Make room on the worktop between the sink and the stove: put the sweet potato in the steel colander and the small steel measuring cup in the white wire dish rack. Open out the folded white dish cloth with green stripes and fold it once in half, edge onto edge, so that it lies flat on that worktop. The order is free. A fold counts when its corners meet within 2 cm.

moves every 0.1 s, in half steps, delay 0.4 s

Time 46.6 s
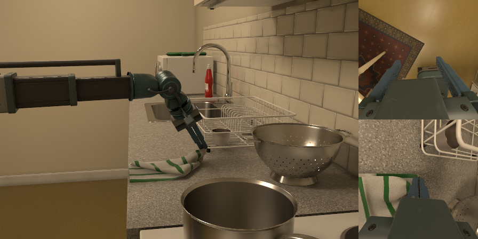C513 R518582502538586534591458506002e471528473 L230591603500600500599500514080e233528578

hold
hold
hold
hold
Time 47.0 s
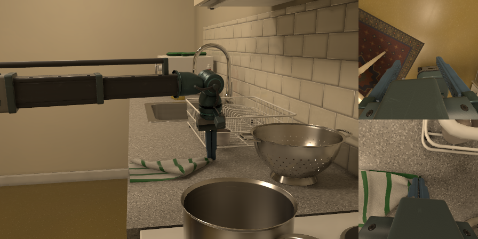C513 R523590502501598519599496513002e498528482 L230591603500600500599500514080e233528578

hold
R498496498500500500514
R498496498500500500528
hold
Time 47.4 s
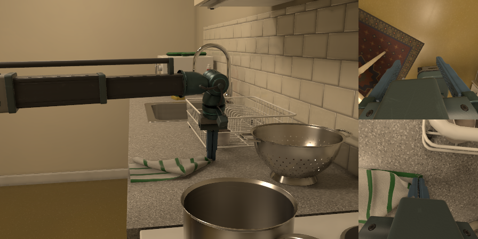C513 R522590502498599517599500514002e500528483 L230591603500600500599500514080e233528578

hold
hold
hold
hold
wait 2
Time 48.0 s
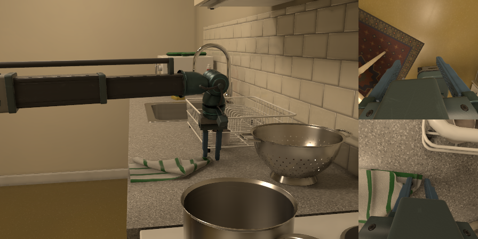C513 R522590502498599517599500514030e500528483 L230591603500600500599500514080e233528578

R498494498 L498496498
R498484498e500490500 L498486498e500490500
R498470498e500474500 L500470498e500474500
R499456496e502460498 L500458498e500460500
R499454496e502458500 L498456498e500458500
R498464498e500468500 L498466498e500468500
L498482498
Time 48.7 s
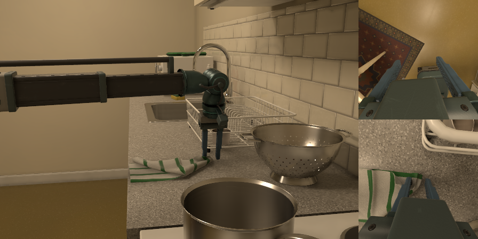C513 R522588502498599517599500514030e500527483 L230589603500600500599500514080e233527578

R498494498
hold
hold
R477496495497488496514
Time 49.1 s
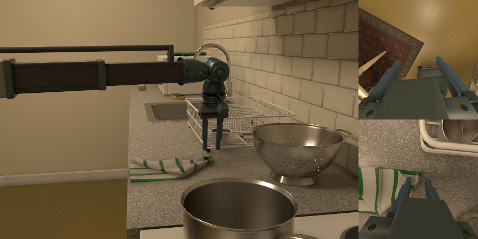C513 R522581502498599517599500514030e500519483 L230582603500600500599500514080e233519578

R451498492497474492500
R426498489494460489500
R414498487492454485500
R407498486490450485500
R406498488488448487500
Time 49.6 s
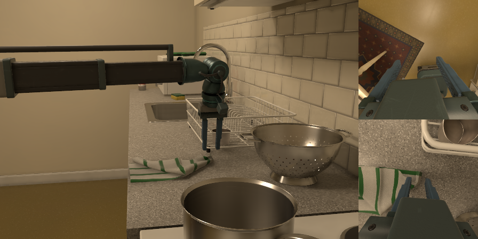C513 R521581502498599516599499517030e499519483 L230582603500600500599500514080e233519578

R408498488487448490500
R407498486487448490500
R407496486487448490500
R408496488487450490500
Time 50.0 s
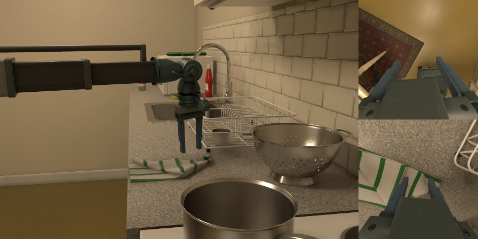C513 R507582500502599512590493543044e479519484 L230582603500600500599500514080e233519578

R408496488487450492500
R410496488485450494500
R426496489487458496500
R447496493492470497500
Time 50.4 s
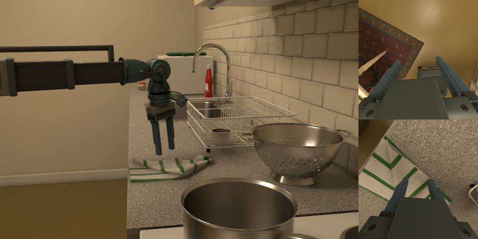C513 R485582497508600503563492577044e457519484 L230582603500600500599500514080e233519578

R473496493496486499500
hold
R498498498500500500500
hold
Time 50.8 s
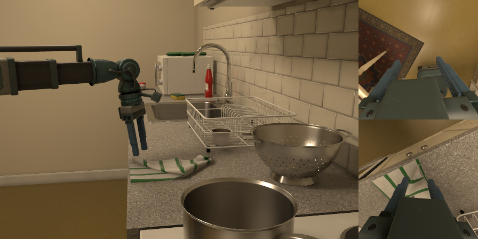C513 R467581495513599497533498595044e437519484 L230582603500600500599500514080e233519578

R500496498499500496500
R502490498496500482500
R502480500492500469500
R498482500493500475500
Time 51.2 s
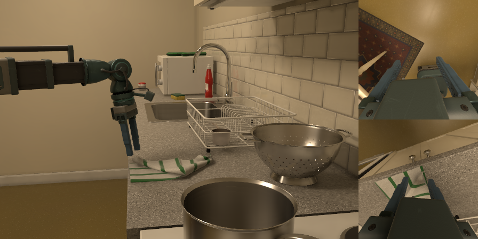C513 R464581495514599496526500596044e433519484 L230582603500600500599500514080e233519578

hold
R502496498
hold
hold
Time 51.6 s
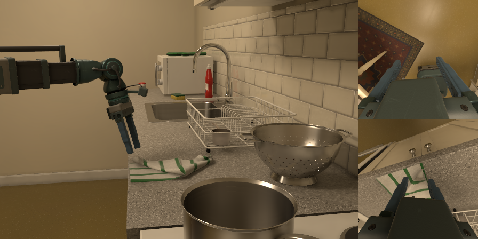C513 R464580495526596493526500597044e427519486 L230582603500600500599500514080e233519578

hold
R498502498 L499502496
R498516498e498518498 L499516496e500518498
R500532498e500534500 L500532498e500534500
R500544498e500544498 L498544500e500544500
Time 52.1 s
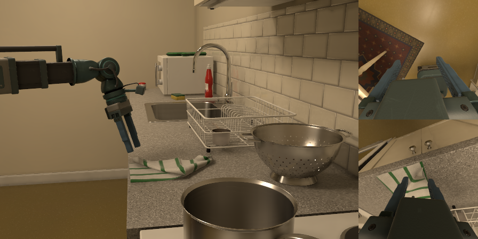C513 R464579495530595492526500597044e424519486 L230582603500600500599500514080e233519578

R500544498e498546498 L498544498e500546500
R498534498e498536498 L500534498e500536498
Re498518498 L500516498e500518500
Le500504500
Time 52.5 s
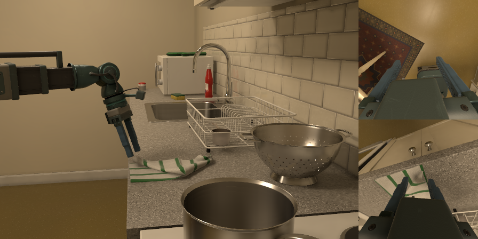C513 R464582495530595492526500597044e424523486 L230585603500600500599500514080e233523578

hold
hold
R500498498
hold
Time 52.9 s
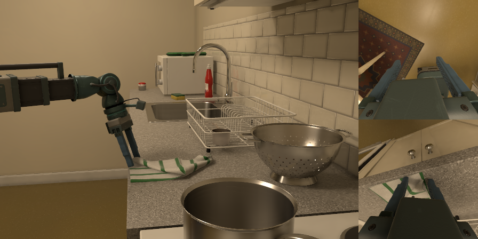C513 R464590495530595492526500597044e424530486 L230593603500600500599500514080e234530578

R500498498
R500498498502500502489
hold
R499498496500500502478
hold
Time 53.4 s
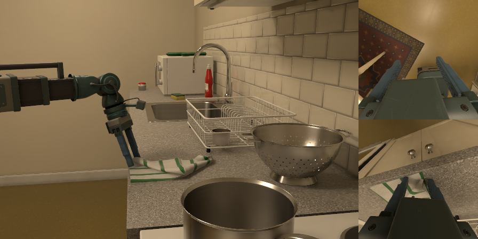C513 R464590495530595492526500597044e424530486 L230593603500600500599500514080e233530578

R498498498500500500467
hold
R500498498500500500490
R500498498500500500495
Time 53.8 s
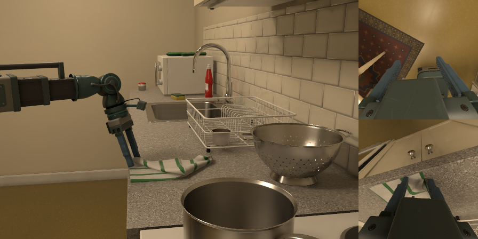C513 R464590495529595492526500597043e425530486 L230593603500600500599500514080e233530578

R500498498500500500495
R498498498500500500495
R498498498500500500495
hold
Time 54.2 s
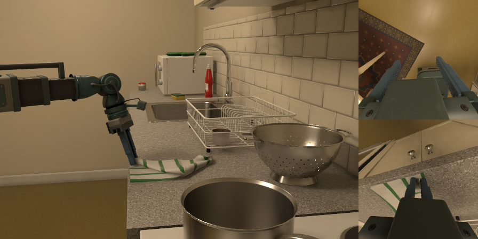C513 R464590495529595492526500597011e425530486 L230593603500600500599500514080e233530578

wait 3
R505484493500500482500
R513466488499500462500
R521442477499502444500
R534420469499504434500
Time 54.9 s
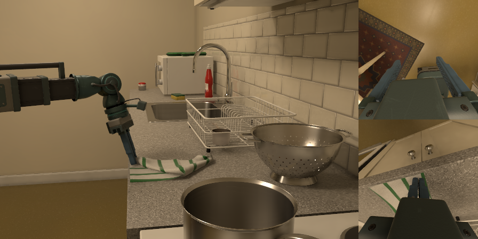C513 R464590495529595492526500597002e425530486 L230593603500600500599500514080e233530578

R545410460502504435500
R555410455503504443500
R564420447504506453500
R569430445505506461500
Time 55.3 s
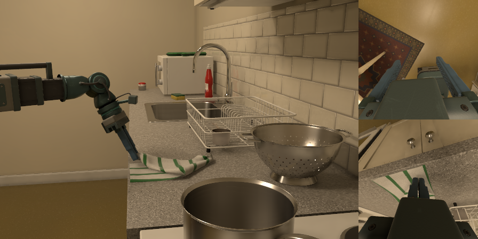C513 R466586493545589491526496596002e415530484 L230593603500600500599500514080e233530578

R573442440506508469500
R574452436505508475500
R576468436506508483500
R576482436507508491500
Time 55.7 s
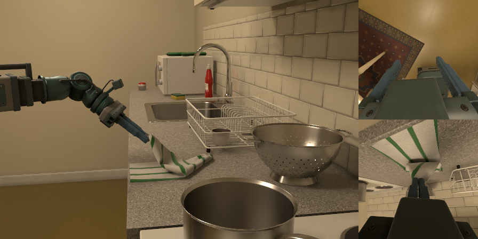C513 R478567484580559490525483595002e407530476 L230593603500600500599500514080e233530578

R576498436508508499500
R576510436509508505500
R575524438510508513500
R571536440509510519500
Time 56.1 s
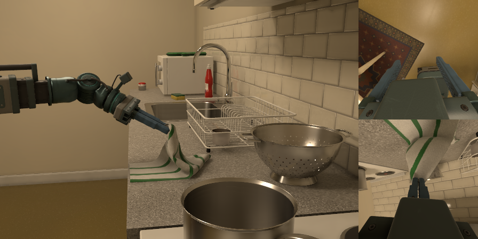C513 R491559473588546488526475593002e416530468 L230593603500600500599500514080e233530578

R565548445508510527500
R560558448506510533500
R554568453507512541500
R551576457506512550500
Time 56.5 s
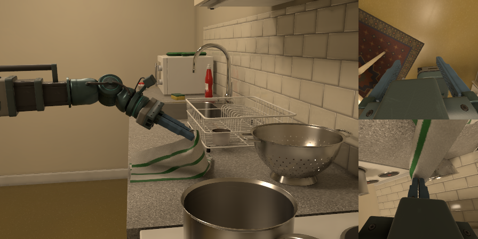C513 R510561459586549486532469590002e432530460 L230593603500600500599500514080e233530578

R544580464506512560500
R534574469505510566500
R521554479504508558500
R511530489503506542500
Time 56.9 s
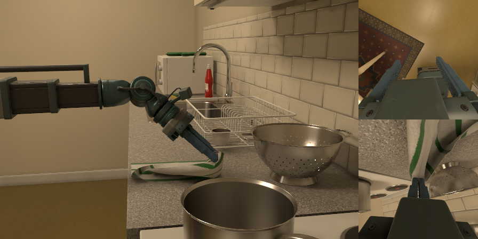C513 R523573448571568483546474585002e454530454 L230593603500600500599500514080e233530578

R501512496501504522500
hold
hold
R498496498500500500500
